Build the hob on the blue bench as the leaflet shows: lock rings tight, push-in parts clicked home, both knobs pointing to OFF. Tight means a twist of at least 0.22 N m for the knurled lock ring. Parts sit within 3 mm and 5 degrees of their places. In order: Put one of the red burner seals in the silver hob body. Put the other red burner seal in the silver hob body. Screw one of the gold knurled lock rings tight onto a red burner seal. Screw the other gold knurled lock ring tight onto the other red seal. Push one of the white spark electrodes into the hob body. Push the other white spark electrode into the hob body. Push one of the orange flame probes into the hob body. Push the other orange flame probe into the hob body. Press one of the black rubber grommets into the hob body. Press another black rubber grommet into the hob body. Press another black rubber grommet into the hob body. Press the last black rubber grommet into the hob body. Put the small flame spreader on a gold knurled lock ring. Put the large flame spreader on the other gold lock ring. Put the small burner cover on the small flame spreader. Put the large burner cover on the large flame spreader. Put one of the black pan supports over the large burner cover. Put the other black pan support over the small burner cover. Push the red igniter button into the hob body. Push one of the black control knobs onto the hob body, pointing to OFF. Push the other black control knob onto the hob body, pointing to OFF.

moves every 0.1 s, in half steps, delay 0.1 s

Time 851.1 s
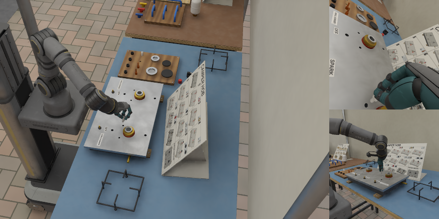C549 R460788480500600501582500557000t516539601i520541604m505551607e389715516

R502510501t499509496i498496498m500487494
R502502501
Rt499510496i498495498
hold
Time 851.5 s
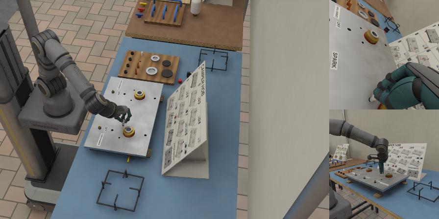C549 R460789480500600501582500557000t516539602i520541604m505551607e390715516

hold
hold
hold
R502500501
hold
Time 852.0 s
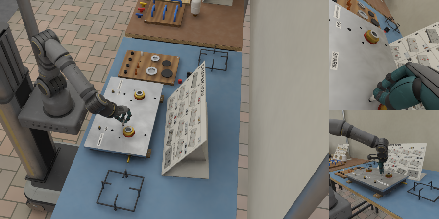C549 R460789481500600501582500557000t516538602i520541604m505551607e390715516

hold
hold
R498500499501500496500t499509496
R498500499504500493500t498507497i498497499m499488495
R497498497505500488500t498505498i498498499m499489495
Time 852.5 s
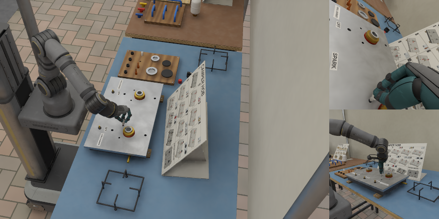C549 R460789481501600501582499557000t516538602i520541604m505551607e389715516

R497498497507500485500t498504498
R495498496509500479500t498503499i499498499m501490496
R495498496512500476500t499503499i500499500
R494498495513500475500t499502499m501491496
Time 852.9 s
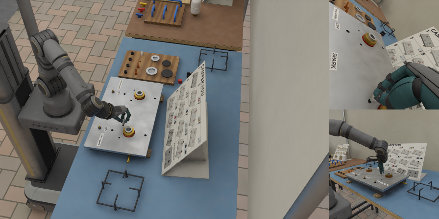C549 R460789481511599506581487557000t514537603i519540604m505552607e388715515

R494502495513500475500i500501500
R494504495513500472500
R494504495513500472500
R495504493510500475500
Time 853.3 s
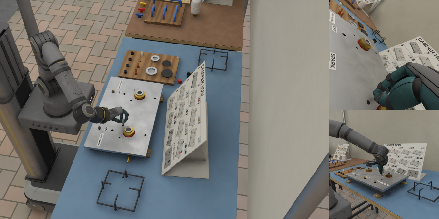C549 R459789480530594514577467555000t514536602i519540603m505552607e389715513

R495504496511500478500
R497504497508500484500
R497504497507500488500
hold
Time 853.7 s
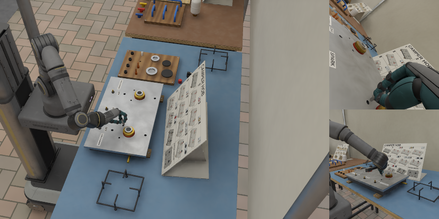C549 R459790480541589519573456553000t514536602i519540603m505552607e390716511

hold
Rt501503499i500502501
hold
hold
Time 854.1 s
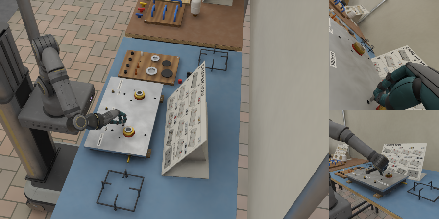C549 R458790480542588520572454552000t514536602i519540604m505552607e390716510

R501500498499500504500
R503498500498500509500
R503498500497500516500
R503498500498500519500
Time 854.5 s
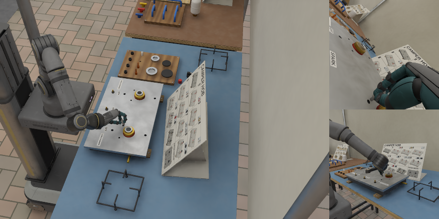C549 R459790479539590519573457552000t514536603i519540604m505552607e390716511

R503500500497500516500
hold
hold
R500504500
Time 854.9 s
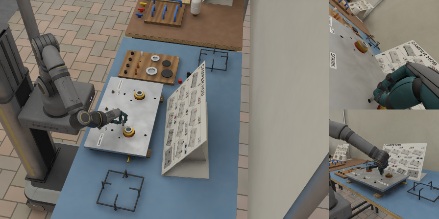C549 R458790479531593518577464553000t514536603i520540604m505552607e390716512

Rt502503500
R501506498
R501506498t502503499
R501506498
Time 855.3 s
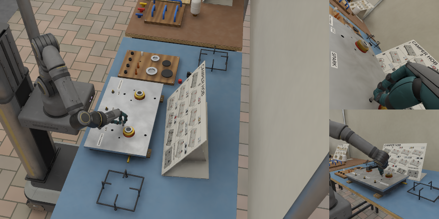C549 R458791479531593518577464553000t515536603i520540604m505552607e390716511

R501508498t501504498i500501500m500489495
R503500500t502505498i499500500
hold
hold
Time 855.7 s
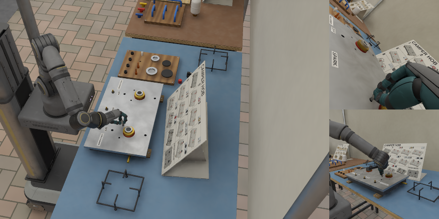C549 R458791479532593518577464553000t515537603i520540604m505552607e390716511

hold
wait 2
Rt502503499i500502501m500490496
R500502500
R498502499t499502500
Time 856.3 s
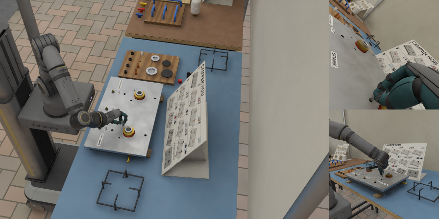C549 R458791479531593518577464553000t515537603i519540604m505552607e390716511

R498504499t499502499
Rt499504498i500501500m500489495
Rt500503499m500490496
R500502500t500504499m500489496
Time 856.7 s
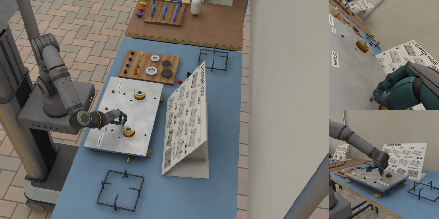C549 R458791479532593518577464553000t514536603i520540604m505552607e390716511

Rt501505498m500489495
R500504500i499500500m499488495
Rt501503499i500501501m499489496
Rt500502500m500490496
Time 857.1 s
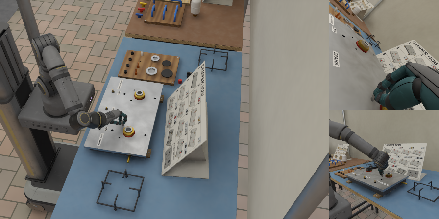C549 R458791479531593518577464553000t514536603i519541604m504551607e390716511

R501502498
Ri499500500
R501504498t499503499i499499500
R500504500
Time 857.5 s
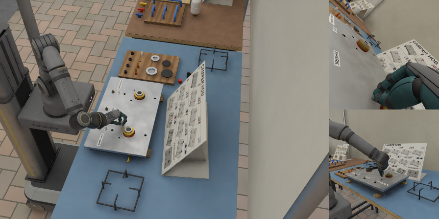C549 R458792479531593518577464553000t514536603i519540604m504551607e390716511

hold
R503504500
hold
Rt500505498
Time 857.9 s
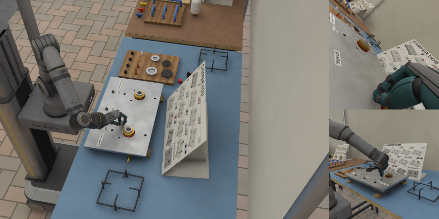C549 R458792479531593518577464553000t513536603i519539604m505551607e391716511

Rt501506498m500490496
Rt501507497i500500499
Ri500499499m500489495
R500502500t502512495i499496498m500486494
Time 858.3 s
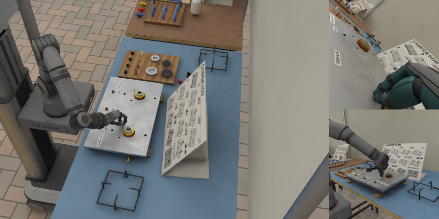C549 R458792479531593518577464553000t514537603i520540604m504551607e391716511

R500506500t501513494i498494497m500485493
hold
R500508500t501516493i497493497m500485493
R498508499t501517491i497492496m500484492
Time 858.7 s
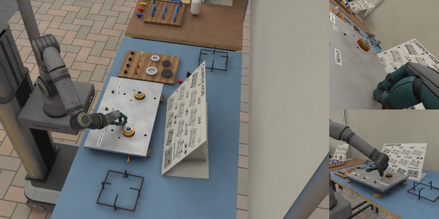C549 R458793480532593518577464553000t514538602i519541604m503550607e391716510

R498510499t502519490i497490495m501483491
R501508498
Rt503515492m502494497
R503506503
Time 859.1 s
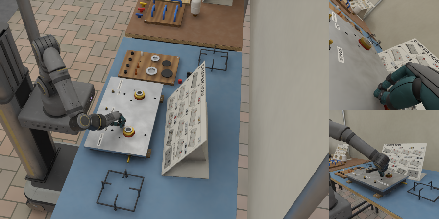C549 R458794479532593518577464553000t513542601i519540604m503538601e391716510

R503508503
R503510503m501496498
hold
hold
R503510505m501495497
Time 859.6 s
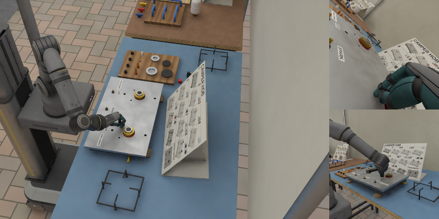C549 R458795479532593518577463553000t513543601i519539604m504538602e391717510

hold
R503510505500498503500
Rt502515492
hold
hold
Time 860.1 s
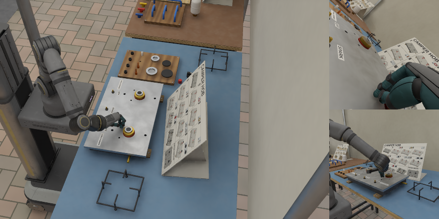C549 R458795478532593518577464553000t513543601i519539604m504538601e392717509

R501506508
R501500508
R501488508498498506500t502509496i499495498m500498500
R501474508494498511500t500497501i500503500m500505502
R505462512490496518500t499485503i501511501m501513503
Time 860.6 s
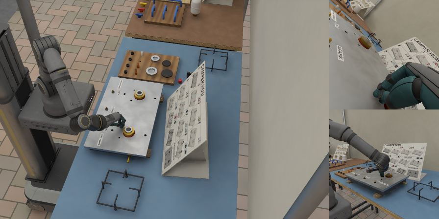C549 R458793478529594517578467553000t514542601i519540604m504538602e391716511

R509458515485496524500t499490503i501507502m501511504
R514460511484496529500t499485503i501510501m501515503
R515460513484498529500t499493501i500504500m501512503
R515458510483498527500t500490501i500508500m501515502
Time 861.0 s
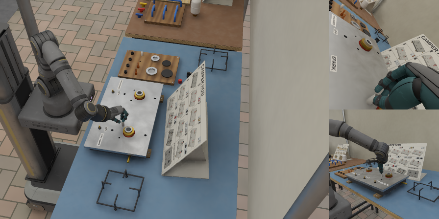C549 R459786481512599509581485557010t512529604i520550605m505553605e388715516

R513460506484500523500t500497500i500503500m500502500
R509468505488500518500t500493500i500507500m500503499
R506480502493500512500t500493500i500507500m500502499
R503490503495500506500t500494500
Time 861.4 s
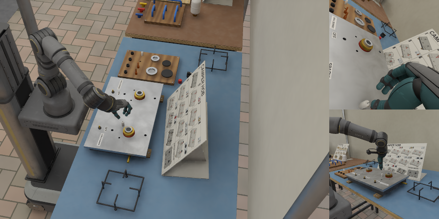C549 R460780481500600501582500558024t512522604i520557605m506558605e387714518

hold
hold
R501500498
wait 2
Rt500497501i499504501m499497499
Rt500488502i497513502m499486489
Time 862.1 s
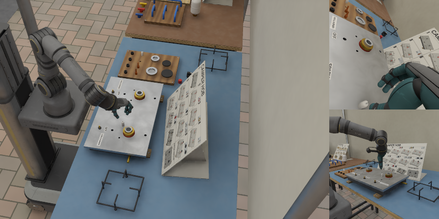C549 R460779481499600500582501558030t512518604i520561605m506560605e387714518

Rt500479501i495520501m499480476
Rt500476498i494521498m500481463
Rt500482497i495515497m501489472
Ri497508497m501497486
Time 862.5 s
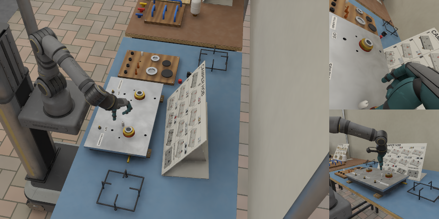C549 R460779481499600500582501558054t512494604i514585605m505537569e387714518

Rt501496499m500499495
Rm500500496
Rt500502501i500493502
R501502498t500508501i500490502
